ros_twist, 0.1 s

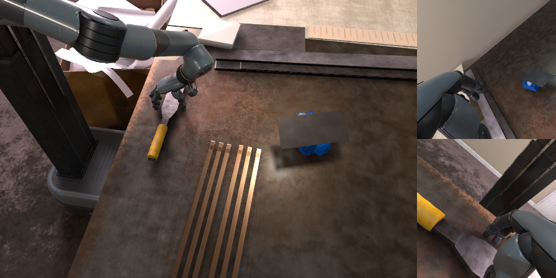R 425 -66 18, 0 0 -100, -100 1 0, 76, tips 16 1 124, 28 93 125, 6 93 125, -17 93 121. L 550 64 503, 0 0 -100, -100 0 0, 96, tips 17 13 122, 29 -106 123, 6 -107 125, -18 -107 121. Camera 687 -806 868, -10 59 -80, 99 17 -1

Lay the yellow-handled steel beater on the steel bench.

right_twist: {linear: {x: 0.009, y: 0.011, z: 0.094}, angular: {x: 0.00, y: 0.00, z: 0.00}}
right_gripper: {position: 0.076}
right_thumb: {thumb_x: 0.000, thumb_y: 0.000, thumb_z: 0.000}
right_index: {index_x: 0.000, index_y: 0.000, index_z: 0.000}
right_middle: {middle_x: 0.000, middle_y: 0.000, middle_z: 0.000}
right_ring: {ring_x: 0.000, ring_y: 0.000, ring_z: 0.000}
left_twist: {linear: {x: 0.000, y: 0.000, z: 0.000}, angular: {x: 0.00, y: 0.00, z: 0.00}}
left_gripper: {position: 0.096}
left_thumb: {thumb_x: 0.000, thumb_y: 0.000, thumb_z: 0.000}
left_index: {index_x: 0.000, index_y: 0.000, index_z: 0.000}
left_middle: {middle_x: 0.000, middle_y: 0.000, middle_z: 0.000}
left_ring: {ring_x: 0.000, ring_y: 0.000, ring_z: 0.000}
